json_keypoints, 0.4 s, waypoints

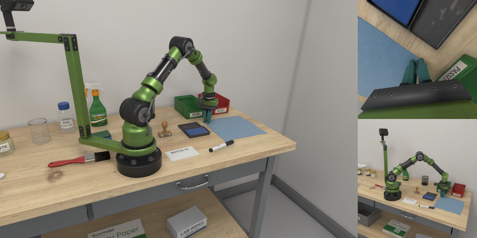R 476 -131 13, 0 0 -100, 2 100 0, 12. Camera -656 -421 521, 85 34 -40, 37 -93 1
{"arm": {"points": [475.4, -130.8, 133.4, 475.6, -146.6, 13.4, 476.1, -114.8, 13.4]}}

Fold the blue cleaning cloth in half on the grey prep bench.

{"arm": {"points": [475.4, -133.1, 131.4, 475.0, -144.3, 11.4, 475.4, -122.3, 11.4]}}
